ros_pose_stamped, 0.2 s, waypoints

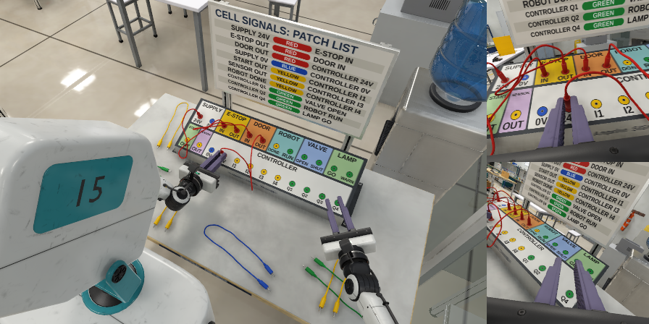R 571 -282 172, 85 49 -17, 52 -80 29, 23. L 627 138 88, 97 0 -25, 0 -100 0, 11. Base. Camera 15 -272 981, 55 29 -79, 47 -88 0
right_pose: {position: {x: 0.5706, y: -0.2821, z: 0.1721}, orientation: {x: -0.702, y: -0.305, z: -0.639, w: 0.074}}
right_gripper: {position: 0.0232}
left_pose: {position: {x: 0.6273, y: 0.1383, z: 0.0879}, orientation: {x: 0.791, y: 0.000, z: 0.611, w: 0.001}}
left_gripper: {position: 0.0111}
base: {forward: 0.0000, left: 0.0000, turn_left: 0.000}

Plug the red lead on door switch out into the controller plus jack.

right_pose: {position: {x: 0.5709, y: -0.2823, z: 0.1722}, orientation: {x: -0.702, y: -0.305, z: -0.639, w: 0.074}}
left_pose: {position: {x: 0.6315, y: 0.1394, z: 0.0748}, orientation: {x: 0.794, y: 0.001, z: 0.609, w: -0.001}}
left_gripper: {position: 0.0001}
base: {forward: -0.0002, left: 0.0000, turn_left: 0.000}
